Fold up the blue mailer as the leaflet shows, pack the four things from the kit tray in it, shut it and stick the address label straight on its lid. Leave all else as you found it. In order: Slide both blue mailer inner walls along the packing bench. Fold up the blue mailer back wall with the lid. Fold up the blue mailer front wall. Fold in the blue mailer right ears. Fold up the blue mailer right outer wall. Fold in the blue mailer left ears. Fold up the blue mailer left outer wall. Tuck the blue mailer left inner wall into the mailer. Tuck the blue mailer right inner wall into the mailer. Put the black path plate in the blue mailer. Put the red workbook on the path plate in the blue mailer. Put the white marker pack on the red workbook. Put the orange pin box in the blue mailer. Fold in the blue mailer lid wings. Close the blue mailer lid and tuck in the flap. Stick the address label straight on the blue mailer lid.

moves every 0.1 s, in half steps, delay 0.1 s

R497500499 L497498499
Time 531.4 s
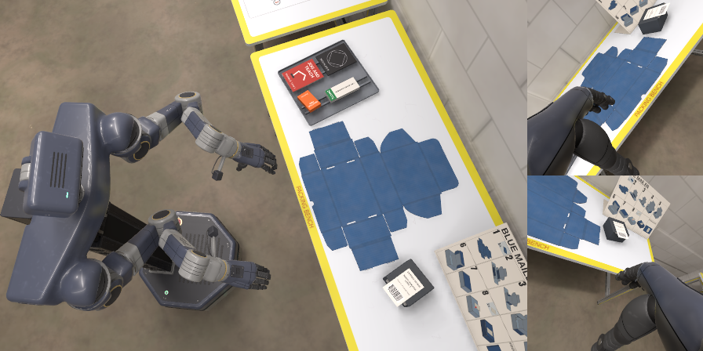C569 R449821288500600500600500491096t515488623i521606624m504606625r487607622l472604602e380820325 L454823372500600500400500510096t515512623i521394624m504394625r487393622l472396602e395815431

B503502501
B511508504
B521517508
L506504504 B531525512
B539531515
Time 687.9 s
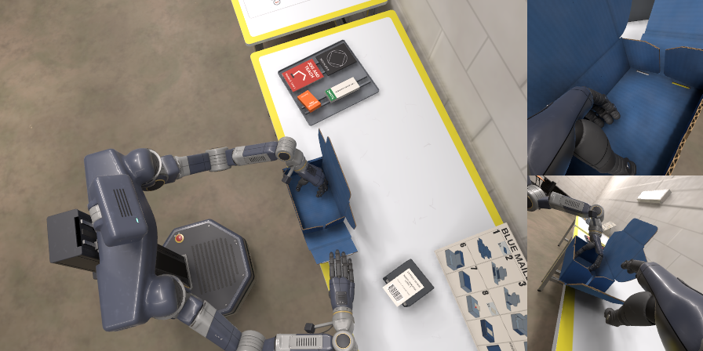C569 R516856285501585553501447585080t515536625i524628612m504633617r485629611l467614595e447847230 L501882369490595472403497526063t514504624i521426625m504426626r487425621l473424609e412866400

R487580464509502500500t499497501e475532494 L495520503498498505500m499499500r502498502
R486582494505502502500t500497501e479534502 L492522502r499499502
R481568534t500497501e479540512 L492522502499500507500m498497500r496500502
R478546564t499497501e480540519 Lm498497500r495501502
R482504567497498499500t499497501e489522514 Lm498496501r495502502
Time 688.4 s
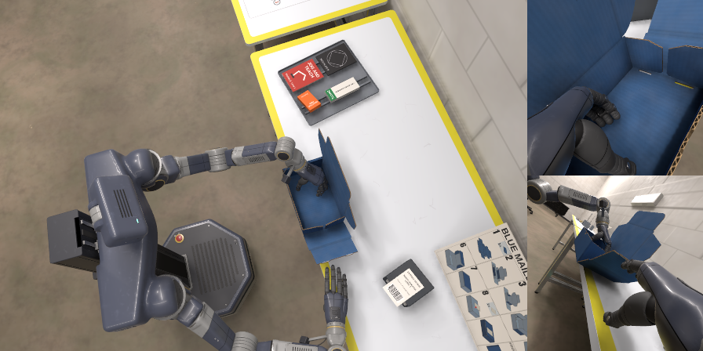C569 R512877280501581559503441581085t513531627i524628612m504633617r485629611l467615595e439858230 L501882369491596472403498524063t514504624i521426625m504427625r490425621l473424609e412866400

R488468557496496500500t499496500e504502507 Lm500498501r496503502
R492454551496496500500t500498500e513490505 L491524504m502501501r496502502
R493454550496494500500 Lm503503501r496501502
R496458555493492499500t500499500 Lm503505500
R500464558493490499500t500499500 Lm501502499r497499502
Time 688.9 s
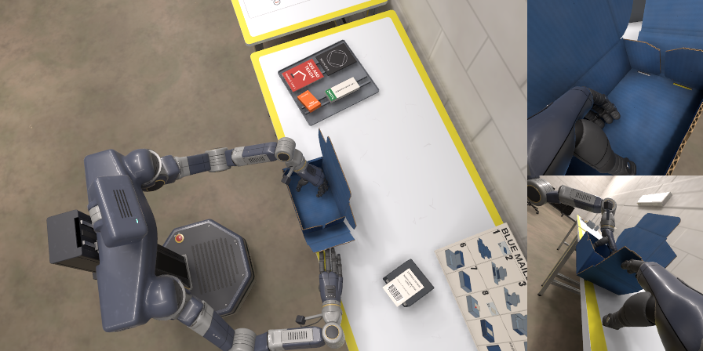C569 R509871295500583556500444583089t513526627i524628612m504633618r485629611l467615595e440859232 L501882369491596472403499525063t514504624i521426625m504425626r487427621l473424609e412866400

R501468562493490499500 Lm499500499r498498502
R502474564491492500500 L490526507498496510500m498498500r500497502
R501482566491494500500 Lr500496502
R500490569493494499500e528478529 L492524506r500496502
R501504566495492498500e525482532
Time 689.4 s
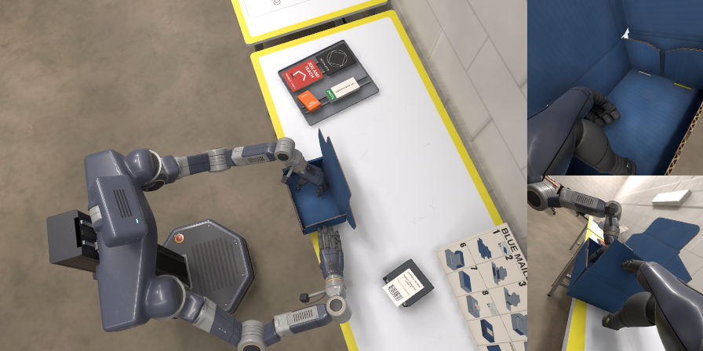C569 R510863312495587549492451587090t513526627i524628612m504633618r485629611l467615595e449853239 L501882369492596472403499524063t514504624i521426625m504426626r488425621l473424609e411866400

R504516563497492499500m500501500e521490539 L493524504r497497502
R503530561502492499500e517498543 Lm501500499r495498502
R504536554503492501500 Lr495499502
R504530540500494500500m499500500 Lr495499502
R506518530m498499500 Lr495499502
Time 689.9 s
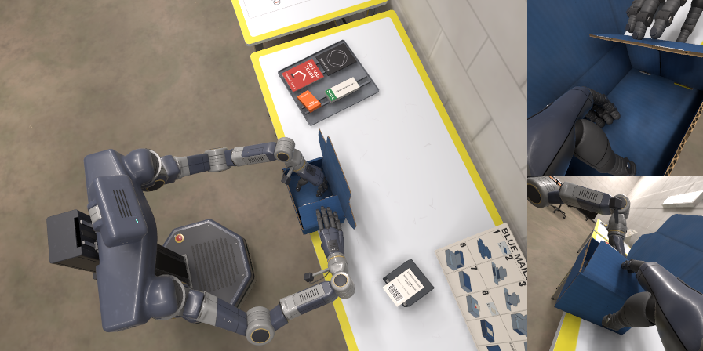C569 R511868328491587548485451586090t513526627i524628612m505634617r485629611l467615595e455850250 L501882369492596472403498524063t514504624i521426625m505426625r488425622l473424609e411866400

R506510526m498498501 Lm499500501
R505510524m498496502 Lr496499502
Rm499495502 Lr497499502
R501502506m500495502 Lr499498502
Rm501497502 Lr500498502
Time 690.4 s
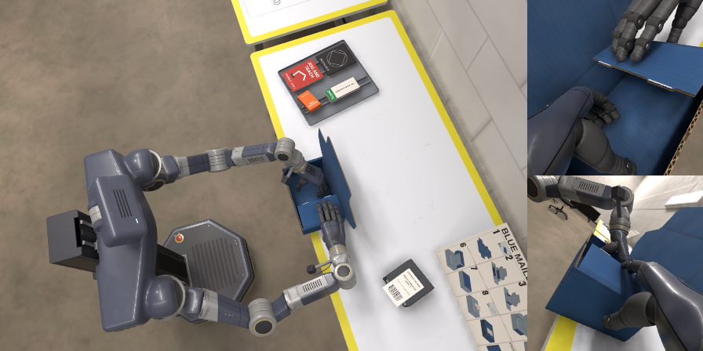C569 R512872334491587548484451586089t513526627i524628612m503632618r485629611l467615595e456849255 L501882369492596472403499524063t514504624i521426625m504426626r486426622l473424609e411866400

Rm502498502 Lr500498502
R501502502m502500502 Lr500498502
R502504504486500498500m501501501 Lr498498502
R501506506473500495500m500502499 Lr497498502
R499506507468500494500m498502498 Lm501500499r495498502
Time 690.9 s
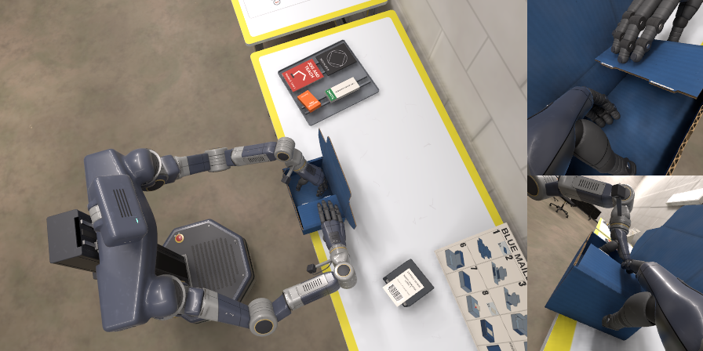C569 R512872334492591542483457589090t513526627i524628612m506633619r485629611l467615595e458847256 L501882369492596472403498523063t514504624i521426625m504426626r489426622l473424609e411866400

R499506507465500493500m496501498
R499508507466500494500m496500499 Lr495498502
R499510507468500494500m497497500 Lr495498502
R501510506468500494500m499495502e516464519 Lm499500501
R499508507469500495500m501494504e515462522
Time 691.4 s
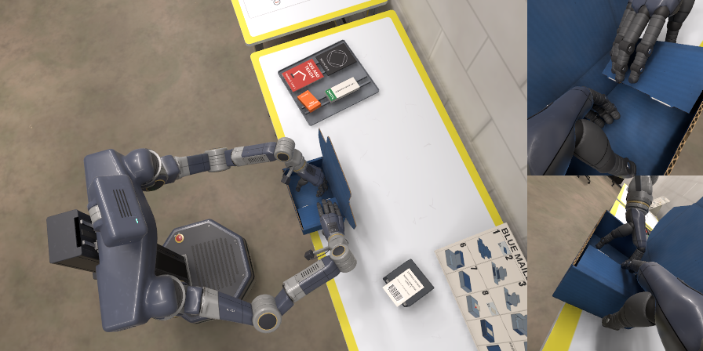C569 R513874334498599515482485597091t513526627i524628612m502635616r485629611l467615595e461840258 L501882369492596472403499524063t514504624i521426625m505426625r487425622l473424609e411866400

R500504504480500496500m504494505 Lr497498502
Rm506495505 Lr499498502
Rm507497503
Rm506500501 Lr500498501
R498502501i499494504m500491504r501493504l502497502
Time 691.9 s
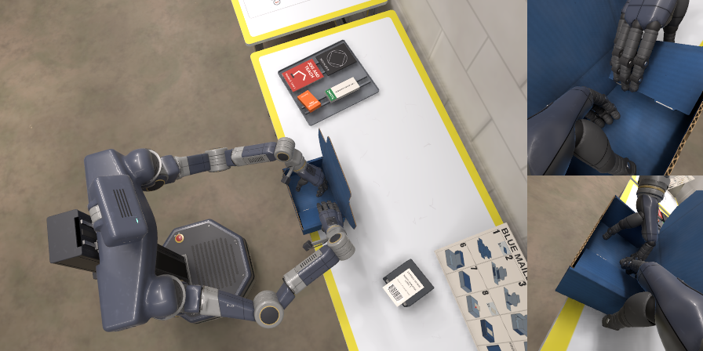C569 R513875334500600501482499598089t513526627i524628612m507631620r485629611l467615595e463835261 L501882369492596472403499524063t514504624i521426625m504426626r488426622l473424609e411866400

Rm497487506r502486508l504492506
Ri499486507r501486507l502490507 Lr497498502
Ri500486507r499485506l497487507 Lr496499502
Ri502485506m499495502r496484505l496487507 Lm500500499r495501502
Rt500501500i504485505m499495502r495484505l497486506 Lr495502502
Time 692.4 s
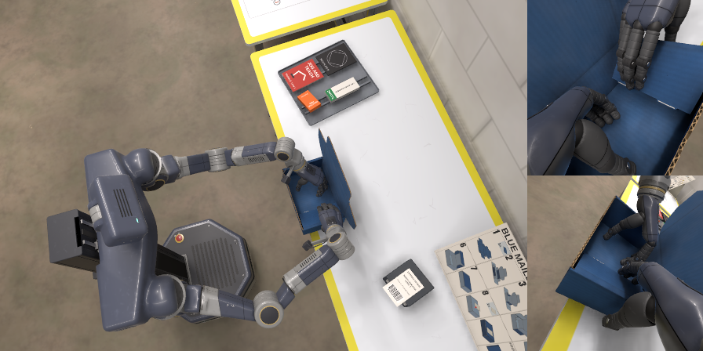C569 R512875335500600501481499598077t513526627i523614620m506621625r486615619l469601604e463835261 L501882369492595471403498524063t514504624i521426625m504426625r488425621l473424609e411866400

Rt501504500i503485504r494484504l498486505
Rt501508498i501485503r495483503l498486504 Lm500500501r496503502
Rt502509498i499485502m500499500r497483502l499485503 Lr497502502
Rt501508498i498485501r501484501l499485502 Lr498502502
Rt501506498i498485500r506485500l500485502 Lr499501502
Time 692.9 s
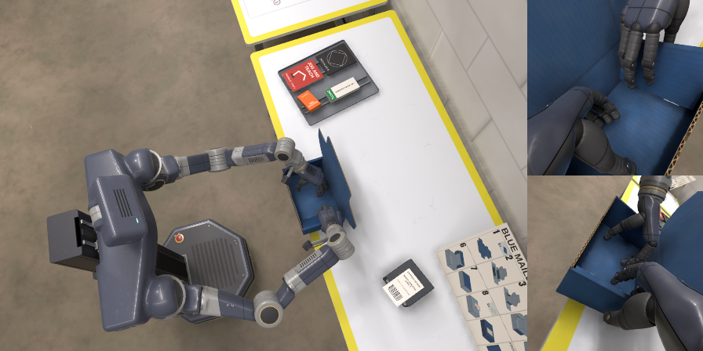C569 R512876335500600501481499598052t514535626i525587626m505616626r478588625l465581612e463835261 L501882369492596472403499524063t514504624i521426625m504426626r486426622l473424609e412866400

Ri498485499r508486499l501486501 Lr500500501
Ri498485498r507486498l503487500 Lr500499501
Rt501505498i498485497r505486497
Ri499485496r503486496 Lr498499501
R504502496500502491500t501508497i499486496r502486496 Lr496499501
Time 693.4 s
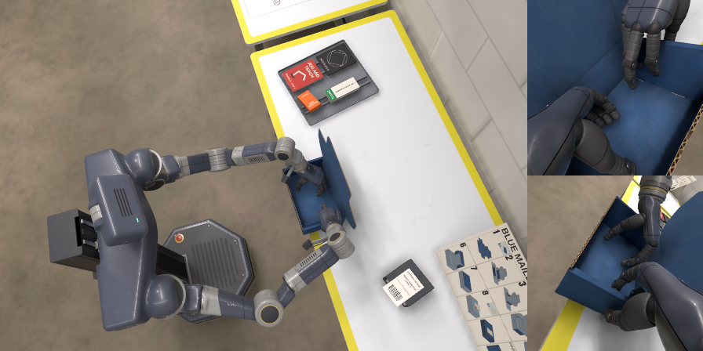C569 R512876335500600500480500598042t515536625i523569625m505616626r487572624l464570613e463835261 L501882369492595471403499524063t514504624i521426625m504426626r489426621l473424609e411866400

R505508497502500472500t501511496i499486496r501486496 Lm500500499r495499501
R508512498505496460500t501516495i498486496r500488497
R512518501507496454500t500521493r500490497l501495500 Lr495501502
R514524502507496454500 Lr496504502
R515528504505496455500t499511498l501495500e477534462 Lm500500501r497507502
